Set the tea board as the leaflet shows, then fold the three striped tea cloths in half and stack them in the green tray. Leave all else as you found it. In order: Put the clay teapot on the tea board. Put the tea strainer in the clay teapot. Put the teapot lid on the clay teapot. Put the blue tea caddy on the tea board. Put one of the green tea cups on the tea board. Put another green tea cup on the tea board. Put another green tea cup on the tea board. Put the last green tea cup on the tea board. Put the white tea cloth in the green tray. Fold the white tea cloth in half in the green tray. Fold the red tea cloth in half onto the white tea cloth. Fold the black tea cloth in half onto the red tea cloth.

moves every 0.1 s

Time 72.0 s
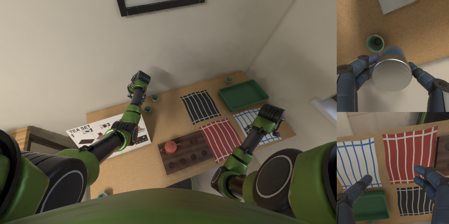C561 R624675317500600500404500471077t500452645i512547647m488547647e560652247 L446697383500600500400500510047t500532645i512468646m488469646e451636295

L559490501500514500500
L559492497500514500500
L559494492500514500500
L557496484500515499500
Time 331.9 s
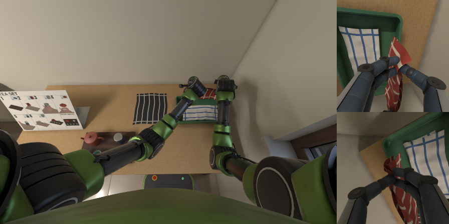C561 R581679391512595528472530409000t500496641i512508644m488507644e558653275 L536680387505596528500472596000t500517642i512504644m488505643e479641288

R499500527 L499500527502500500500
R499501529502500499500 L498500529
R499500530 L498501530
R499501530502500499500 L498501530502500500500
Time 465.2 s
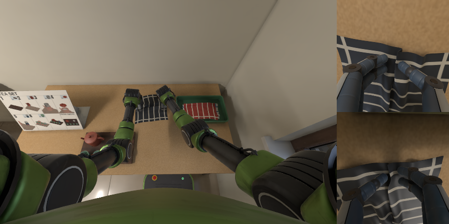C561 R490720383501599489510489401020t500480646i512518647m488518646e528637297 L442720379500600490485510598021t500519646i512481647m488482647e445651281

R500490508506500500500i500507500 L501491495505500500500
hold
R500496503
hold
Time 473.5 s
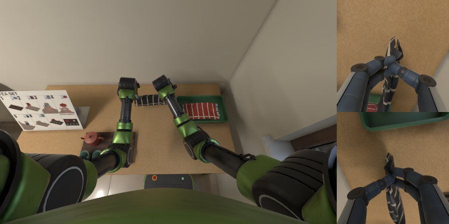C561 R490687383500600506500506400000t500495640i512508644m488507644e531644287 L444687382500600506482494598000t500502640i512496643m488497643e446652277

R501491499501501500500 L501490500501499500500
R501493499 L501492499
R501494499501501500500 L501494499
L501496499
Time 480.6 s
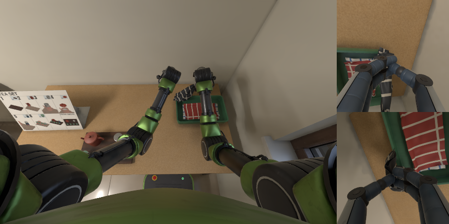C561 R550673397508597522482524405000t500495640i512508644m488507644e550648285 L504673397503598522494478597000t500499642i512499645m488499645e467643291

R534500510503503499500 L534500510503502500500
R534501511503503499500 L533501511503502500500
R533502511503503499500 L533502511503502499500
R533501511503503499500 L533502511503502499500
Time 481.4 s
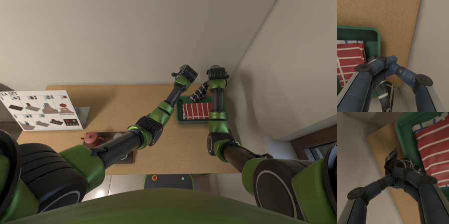C561 R572674405512595528476530408000t500495640i512508644m488507644e557647288 L526675405504596528499472596000t500499642i512499645m488499645e478633299

R530505511503503499500 L530505511503501499500
R525510509503502499500 L525510509504501499500
R519515507503501499500 L519514508
R512518505503500499500 L512518505503501500500
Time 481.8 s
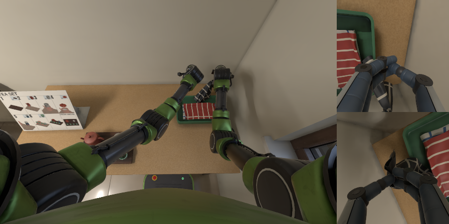C561 R580678409513594531474533409000t500495640i512508644m488507644e559646290 L535678409504595531499469595000t500499642i512499645m488499645e484627303

R506519504503499499500 L506519503
R502519502 L502518502502501500500
R500517501502499499500 L500517501502500500500
R499514500 L499514500
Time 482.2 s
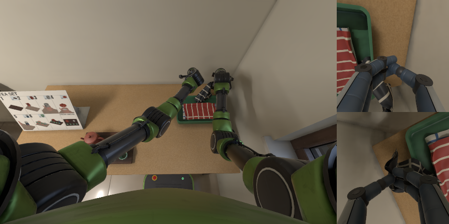C561 R582684410514593533475536410000t500495640i512508644m488507644e560646290 L537684410504594533500467594000t500499642i512499645m488499645e485624305

R499511500501499500500 L499511500
R499508500 L499508500501500499500
R499505500 L498505500
L498503499
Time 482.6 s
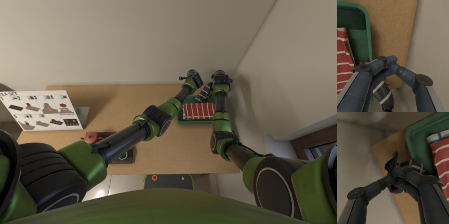C561 R582687410513593534476536410000t500495640i512508644m488507644e560646289 L537687411505594534500466594000t500499642i512499645m488499645e486623305

hold
R499499499
hold
hold
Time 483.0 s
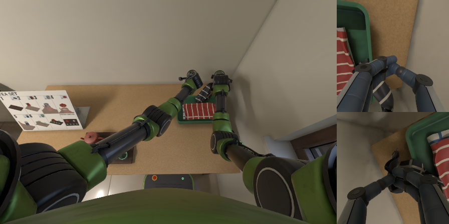C561 R582688410513593534476536410000t500495640i512508644m488507644e560646289 L537688411505594534500466594000t500499642i512499645m488499645e486623305

hold
hold
R498499499 L497498498
R497499499
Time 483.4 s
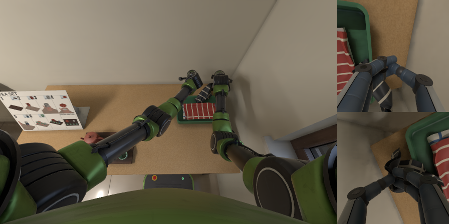C561 R582688411513593534476536410000t500495640i512508644m488507644e560646289 L537688411505594534500466594000t500499642i512499645m488499645e486623305

hold
hold
hold
hold
hold
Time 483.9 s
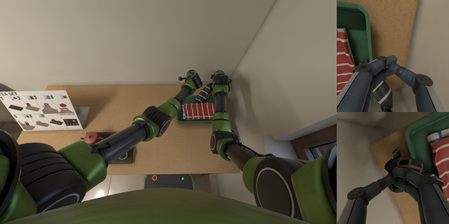C561 R582688411513593534476536410000t500495640i512508644m488507644e560646289 L537688411505594534500466594000t500499642i512499645m488499645e486624305

L498499498
hold
hold
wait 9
R499496498 L497498497t500487493i500514493m500513493
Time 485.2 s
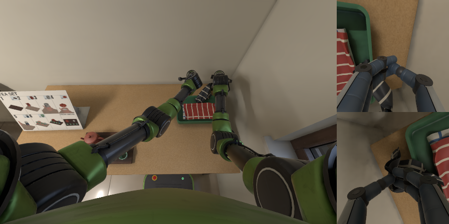C561 R582688411513593534476536410000t500495640i512508644m488507644e560646289 L537688410505594534500466594000t500499642i512499645m488499645e485624305

R498494498 L495497495t500489494i500512494m500511494
R497490497 L492496493501499500500t500494497i500507496m500507496
R495486496 L490495490t500503501i500499499m500499499
R494482496 L486494486501498500500t500512503i500491501m500491501
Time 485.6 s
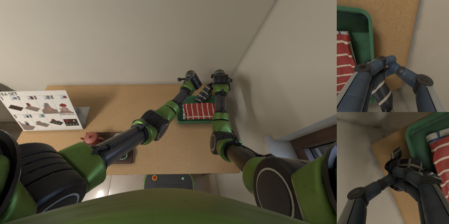C561 R581685410513593534476536410000t500495640i512508644m488507644e560646289 L534687409505594535499465594000t500501642i512497646m488497646e484627302

R494477495500501501500 L484493483501498500500t500510503i500494501m500493501
R493473495 L480492480501497499500t500513503i500490501m500490501
R492469494 L478491478501496499500t500506501i500495500m500495500
R491466494500501501500 L475491476501496499500t500507500i500493500m500493500
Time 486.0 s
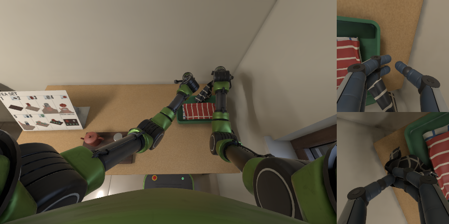C561 R579677408513593534474536410000t500495640i512508644m488507644e559646289 L529685402504593536496464593008t500513645i512488646m488488646e478636295

R490464493 L474490474502496500500t500504500i500496500m500496500
R490464493501501502500 L472491473502496499500t500506500i500494500m500494500
R489464492 L472491472503496499500
R489466492501501502500 L472492472504495497500t500504500i500496500m500496500
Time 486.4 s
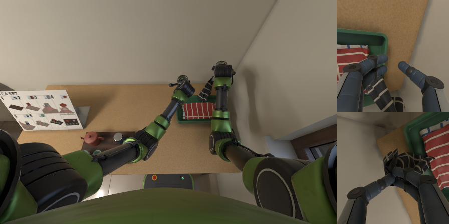C561 R576665406511593535473536411000t500495640i512508644m488507644e558646289 L520682394504592538491462592020t500519645i512482646m488482646e472644286

R489467492501502502500 L472493471506495496500t500504500i500496500m500496500
R489468492 L472494471506494495500
R489468491501502502500 L472495471507495495500t500503500i500496500m500497500
R489468491 L472495471507495495500
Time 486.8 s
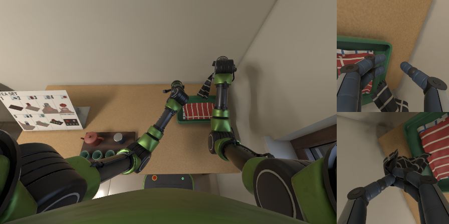C561 R573655404510593536470537412000t500495640i512508644m488507644e557646290 L512680385506589545484456588027t500523645i512478646m488479646e464651275

R489469491501501502500 L472496471507495495500t500503500i500497500m500497500
R488469491501501502500 L472496471507494495500
R488470491502501502500 L473496471507494495500t500502500i500498500m500497500
R487471490 L475496471508495494500
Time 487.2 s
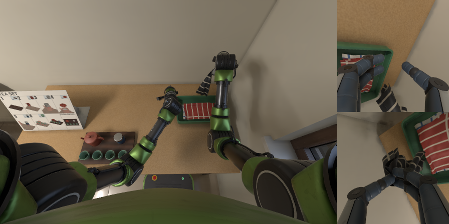C561 R569646402509593537469538413000t500495640i512508644m488507644e557645291 L503679376508585553476450583033t500525645i512476646m488476646e456655263

R486472490502501502500 L478496471508495492500t500502500i500498500m500498500
R485475489 L482497474510496489500
R483477488502500503500 L486498478511496485500i500498500m500498500
R482480487502500503500 L489499481512497483500i500499500m500499500
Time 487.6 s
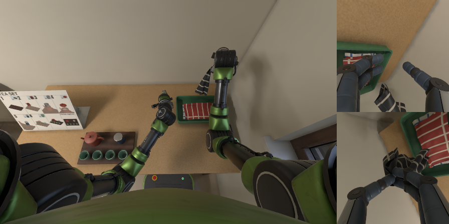C561 R565638398507592539467539414000t500495640i512508644m488507644e555645292 L498678369516577562465445576036t500527645i512474647m488474646e448658251

R481481487502499504500 L490500482513497482500t500501500i500499500m500499500
R481482487 L491500482513497482500i500499500m500499500
R481482487501499504500 L492500481513497482500t500501500
R481482486502499503500 L493500481513498482500t500501500i500499500m500499500
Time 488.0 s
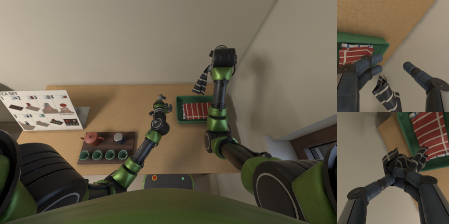C561 R559632395503591540467539414000t500495640i512508644m488507644e553645292 L495677363527563573451444567038t500528645i512473647m488473646e441658241

R481482486502499504500 L493500481513498481500t500502500i500498500m500498500
R480482486502499504500 L494500481513498481500t500501500i500499500m500499500
R480482486 L495500481513497481500t500501500i500498500m500498500
R480483486501500503500 L496500482513497482500t500501500i500499500m500499500
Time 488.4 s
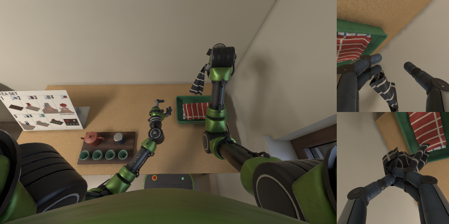C561 R552626390499591542466540415000t500495640i512508644m488507644e552645292 L494677358536545582438446557041t500529645i512472647m488471647e435656232

R481484486502499503500 L497500483512498481500
R481486486502499503500 L497500485510500480500
R483488487502499503500 L498500486508503479500
R484490487502499502500 L499501487506505479500
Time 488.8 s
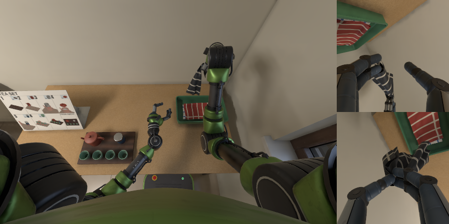C561 R546622386496590544465540415000t500495640i512508644m488507644e550645291 L493677353544526586428455552042t500530645i512471647m488471647e431655228

R485491487503499502500 L499501488505506479500
R485492487 L500501489504507479500
R484492487503499502500 L500501490504507479500
R484493487 L501501490504507479500
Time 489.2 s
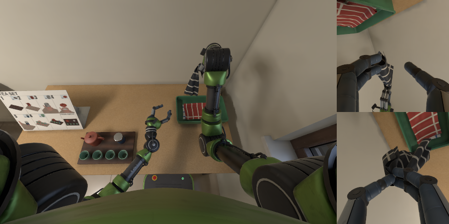C561 R541620383494588547465542416000t500495640i512508644m488507644e548646290 L493677350555511583423469555042t500530645i512471647m488471647e430654225

R484493487503500502500 L501501490504507479500t500501500i500499500m500499500
R484493487 L502500490504507479500
R485493488503499502500 L502501491504506480500
R486493489 L502501491504506482500
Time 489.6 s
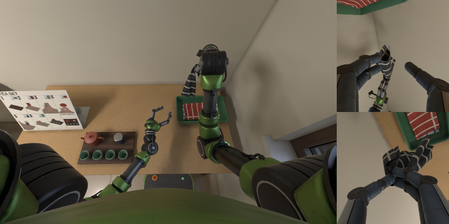C561 R536618379492586550465544417000t500495640i512508644m488507644e546647288 L494677347562493579422485560043t500531645i512470647m488470647e431654224

R488494490502499501500 L502501492504505483500
R490495491 L501500493503505485500
R491495491502500501500 L501500494503504487500
R492496492 L501500495502503490500
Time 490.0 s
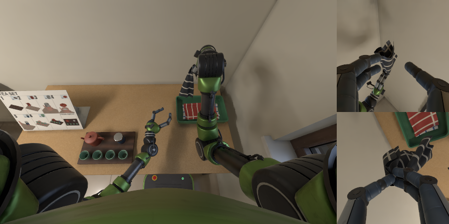C561 R533616376491585551465545418000t500495640i512508644m488507644e544647286 L495677345563480575423495564043t500531645i512470647m488470647e431654224

R494497493 L501500495502503492500
R495497495501499501500 L501500496501502494500
L501500497501502495500
R498498498
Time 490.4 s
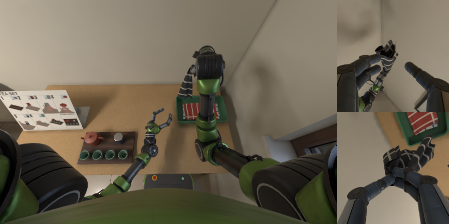C561 R531615375490585552465546418000t500495640i512508644m488507644e544648286 L495677344563475573425500566043t500531645i512470647m488470647e432655225

R499499498500500500500
hold
hold
hold
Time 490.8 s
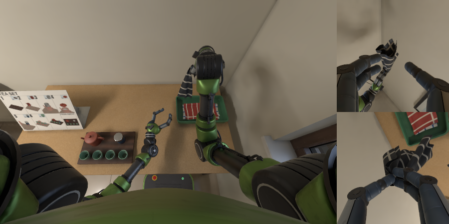C561 R531615375490585552465546418000t500495640i512508644m488507644e543648285 L495677344564474573425500566043t500531645i512470647m488470647e432655225

hold
hold
R501500499 L502500500
hold
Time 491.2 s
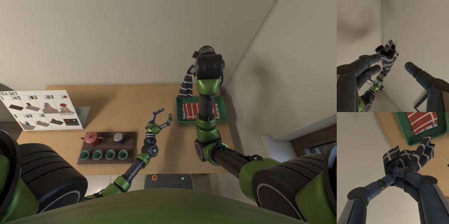C561 R531615375490585552465546418000t500495640i512508644m488507644e543648285 L495677344564474573425500566043t500531645i512470647m488470647e432655225

hold
R501499499
hold
hold
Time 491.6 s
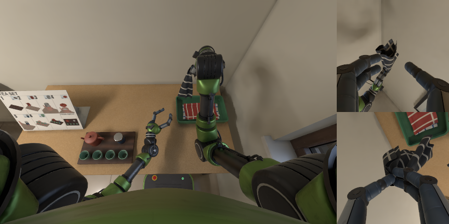C561 R531615375490585552465546418000t500495640i512508644m488507644e544648285 L495677344564474573425500566043t500531645i512470647m488470647e432655226

hold
hold
hold
hold
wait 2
